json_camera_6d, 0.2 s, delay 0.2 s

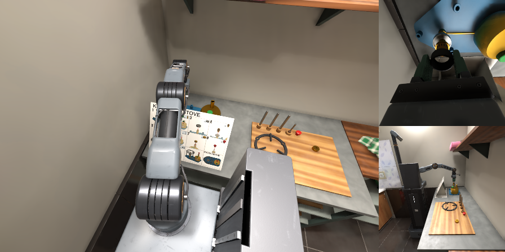R -47 -187 973, 0 62 79, 99 10 -8, 46. Base. Head -75 52. Camera 836, 0 -61 -79
{"arm": {"position": [-0.047, -0.187, 0.973], "rotation": [0.125, -0.782, 0.610, 0.992, 0.097, -0.079], "gripper": 0.046}, "base": [0.000, 0.000, 0.000], "head": [-1.308, 0.909]}

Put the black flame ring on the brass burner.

{"arm": {"position": [-0.048, -0.182, 0.980], "rotation": [0.125, -0.782, 0.610, 0.992, 0.097, -0.079], "gripper": 0.043}, "base": [0.000, 0.000, 0.000], "head": [-1.306, 0.909]}
